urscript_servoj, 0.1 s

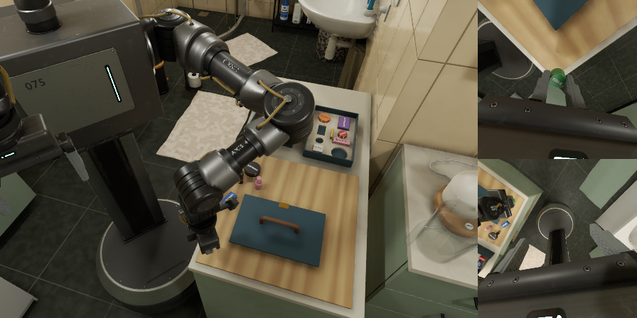R joints 131 19 -85 121 -84 43 -165, 371 -110 460, 0 0 -100, 0 -100 0, 110. L joints 88 17 -110 111 -72 -9 81, 435 122 91, 0 1 -100, 98 -21 0, 27. Torso joints 773. Camera 774 0 868, -54 35 -77, 55 84 0
servoj([2.2883, 0.3374, -1.4837, 2.1095, -1.4682, 0.7448, -2.8718]) # right
rq_move(0) # right
servoj([1.5317, 0.2916, -1.9180, 1.9377, -1.2528, -0.1651, 1.4109]) # left
rq_move(193) # left
set_torso([0.773])

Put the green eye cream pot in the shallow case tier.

servoj([2.2930, 0.3377, -1.4853, 2.1061, -1.4684, 0.7487, -2.8756]) # right
servoj([1.5744, 0.2876, -1.9411, 1.9550, -1.2318, -0.1339, 1.4286]) # left
rq_move(255) # left
set_torso([0.772])
